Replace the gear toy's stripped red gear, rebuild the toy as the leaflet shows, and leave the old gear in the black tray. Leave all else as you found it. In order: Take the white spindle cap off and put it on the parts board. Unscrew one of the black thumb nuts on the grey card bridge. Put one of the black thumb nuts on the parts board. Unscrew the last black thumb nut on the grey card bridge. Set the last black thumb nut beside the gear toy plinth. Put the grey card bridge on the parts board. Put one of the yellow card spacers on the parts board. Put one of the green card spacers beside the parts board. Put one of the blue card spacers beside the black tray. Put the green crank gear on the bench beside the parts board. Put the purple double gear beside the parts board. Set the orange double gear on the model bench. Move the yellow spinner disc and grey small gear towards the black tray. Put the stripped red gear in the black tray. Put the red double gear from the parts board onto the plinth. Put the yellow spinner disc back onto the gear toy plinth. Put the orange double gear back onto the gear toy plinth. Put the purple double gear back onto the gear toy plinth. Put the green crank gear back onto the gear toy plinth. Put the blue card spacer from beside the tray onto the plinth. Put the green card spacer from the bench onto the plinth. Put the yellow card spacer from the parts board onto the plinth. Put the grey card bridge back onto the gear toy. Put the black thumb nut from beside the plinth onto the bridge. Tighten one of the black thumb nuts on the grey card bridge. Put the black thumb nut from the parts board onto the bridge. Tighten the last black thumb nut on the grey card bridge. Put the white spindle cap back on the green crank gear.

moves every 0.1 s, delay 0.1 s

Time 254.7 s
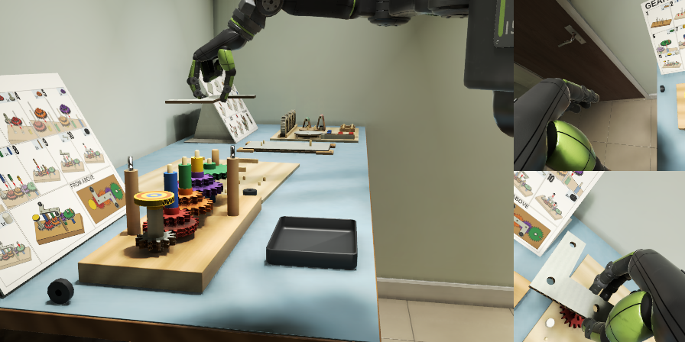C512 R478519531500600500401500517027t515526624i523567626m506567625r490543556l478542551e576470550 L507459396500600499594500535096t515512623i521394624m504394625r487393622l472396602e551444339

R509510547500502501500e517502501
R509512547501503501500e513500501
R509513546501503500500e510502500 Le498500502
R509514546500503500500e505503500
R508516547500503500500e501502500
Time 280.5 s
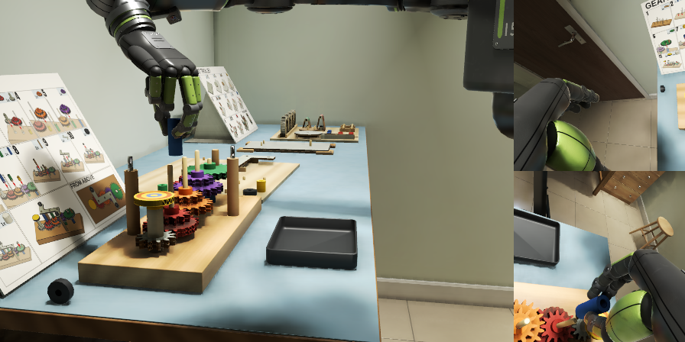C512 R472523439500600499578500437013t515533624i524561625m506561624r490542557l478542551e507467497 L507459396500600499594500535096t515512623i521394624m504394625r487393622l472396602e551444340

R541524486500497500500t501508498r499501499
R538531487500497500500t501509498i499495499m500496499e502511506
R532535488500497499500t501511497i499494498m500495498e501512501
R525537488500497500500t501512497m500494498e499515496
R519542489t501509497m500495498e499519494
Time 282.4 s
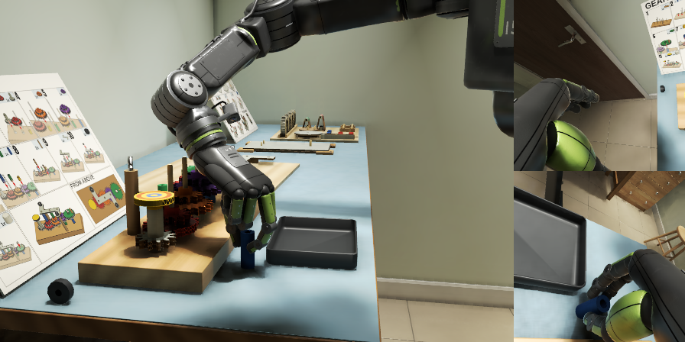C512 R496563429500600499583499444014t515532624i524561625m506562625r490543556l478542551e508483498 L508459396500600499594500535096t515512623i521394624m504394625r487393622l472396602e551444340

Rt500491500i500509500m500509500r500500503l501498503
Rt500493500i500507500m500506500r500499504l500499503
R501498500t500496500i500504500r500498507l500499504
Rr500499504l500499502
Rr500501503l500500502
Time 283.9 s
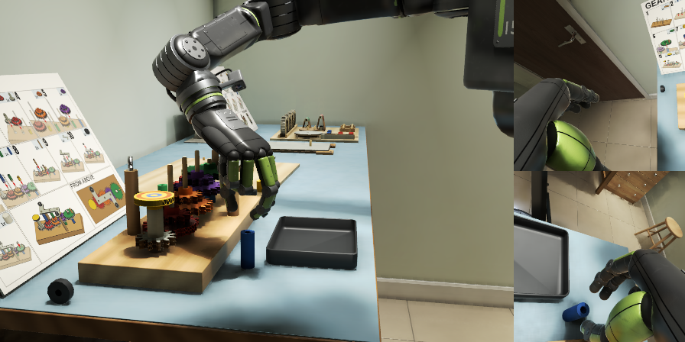C512 R496548430500600499574500433032t515523624i524571625m507570626r490540566l479539559e511477505 L507459396500600499594500535096t515512623i521394624m504394625r487393622l472396602e551444340

R493463528500536500500
R489471536500537500500
R487479541500536500500
R487486544500535499500
R487491546500535499500
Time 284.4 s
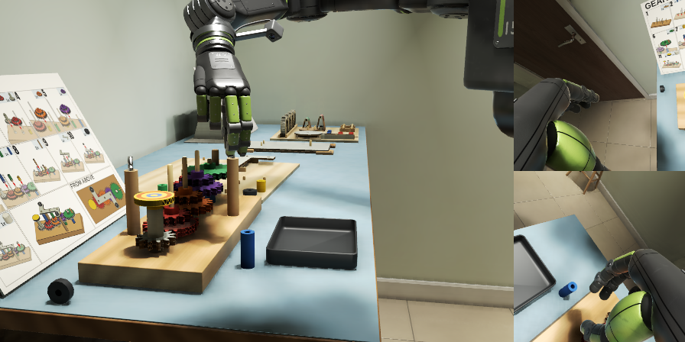C512 R489529449499600500509500400032t515523624i524571625m507570626r490540566l479539559e532469533 L508458396500600499594500535096t515512623i521394624m504394625r487393622l472396602e551444339

R487495549500535500500
R488499551500535500500
R490502550501537500500
R491505548501539500500
R491510542500542500500
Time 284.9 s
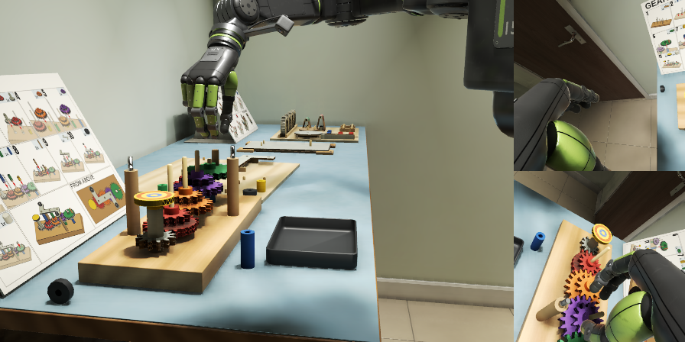C512 R483528474500600500450500414032t515523624i524571625m507570626r490540566l479539559e550470544 L508458396500600499594500535096t515512623i521394624m504394625r487393622l472396602e551444339

R492514534500543500500e520505507 Le499501501
R495515520501536500500
R497513508501526501500
R500509501500514501500
R501502499
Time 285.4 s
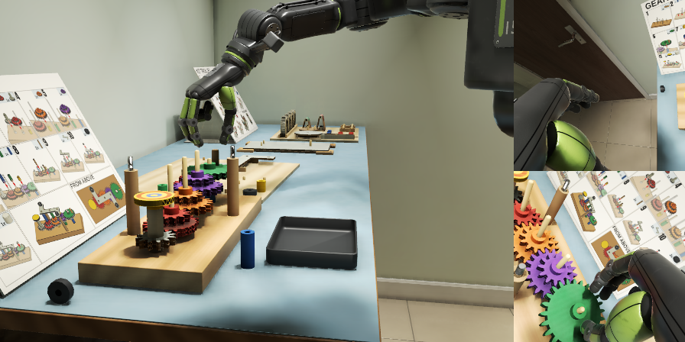C512 R478536491500600500405500468032t515523624i524571625m507570626r490540566l479539559e559472547 L507458396500600499594500535096t515512623i521394624m504394625r487393622l472396602e551444339

hold
hold
hold
hold
hold
R502499500501500499500
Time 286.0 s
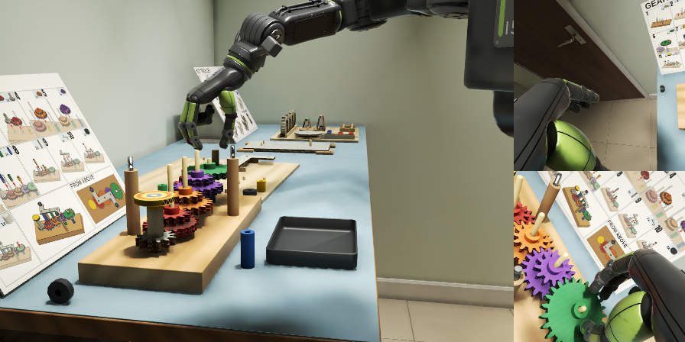C512 R478537491499600499405499469032t515523624i524571625m507570626r490540566l479539559e559472547 L508458396500600499594500535096t515512623i521394624m504394625r487393622l472396602e551444339

hold
R501498499500500500500
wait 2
R500509497
R499518495
R499520496
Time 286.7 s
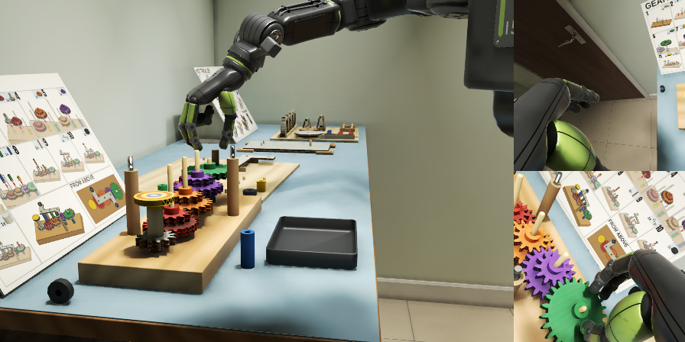C512 R478540490500600500405500469032t515523624i524571625m507570626r490540566l479539559e557472546 L508458396500600499594500535096t515512623i521394624m504394625r487393622l472396602e551444339

R499516498
R501509499
hold
hold
hold
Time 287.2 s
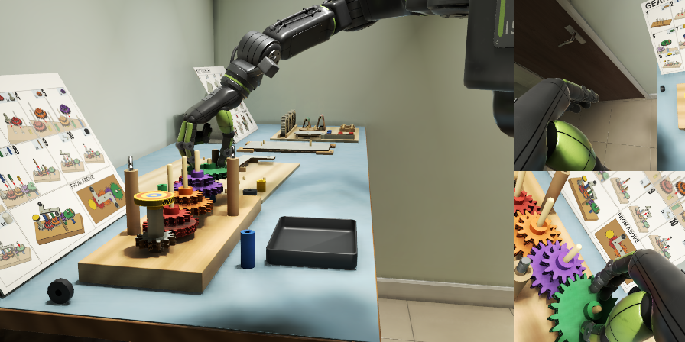C512 R477545489500600500405500469033t515523624i524571625m507570625r490540566l479539559e555472546 L508458396500600499594500535096t515512623i521394624m504394625r487393622l472396602e551444339

R502500500t500506500i500494500m500494500
R503499501t500504500i500497500m500498500
Rt501510498i499496499m499495498r500500499l500500499
Rt501516496i499493498m499492497r500500497l501500497
Rt501516495i499492498m500492497
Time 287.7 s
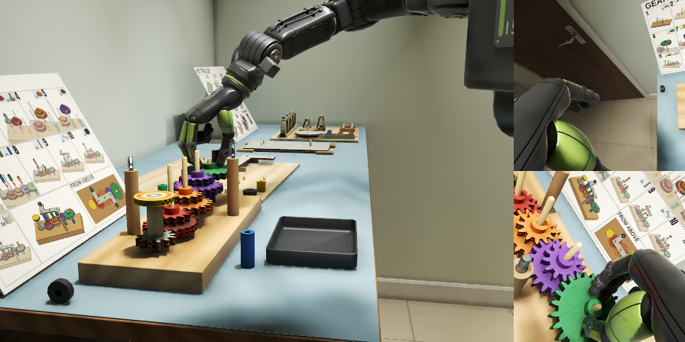C512 R478545490500600500405500469021t516530624i523566625m506565624r490540565l478539559e555472546 L508459396500600499594500535096t515512623i521394624m504394625r487393622l472396602e551444339

R501497499r500500497l501501497
R500490499t500513496m500495498r500500497
R500481499i499495499m499494499l500500498
R501473499r500501497l500500498
R503470499500499501500m500494498l500500498
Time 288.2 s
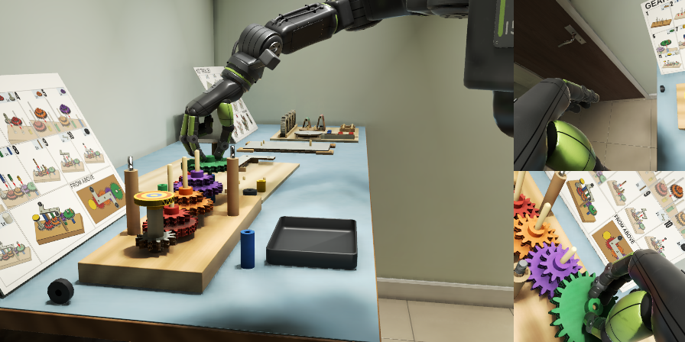C512 R478539490500600500405500469015t516533623i523562625m506562625r490540560l479540554e557471547 L507459396500600499594500535096t515512623i521394624m504394625r487393622l472396602e551444339

R514476505500495500500
R527484512500492500500t500513496i500494498m500492497r500501498l500501498e534507508
R538494520500492500500e548508510
R546504525500492500500e556506507
R548513526500493500500r500501499l500501499
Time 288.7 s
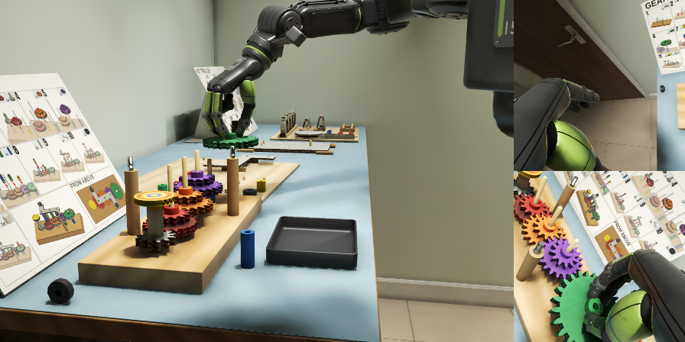C512 R490533496499600500409500459014t516533623i524562624m506562625r490542557l478541552e572474550 L507459396500600499594500535096t515512623i521394624m504394625r487393622l472396602e551444339

R546519523500493500500
R541526520500493499500e542499496
R537533519500494499500
R529539516500494500500
R523541513500494500500e508502498
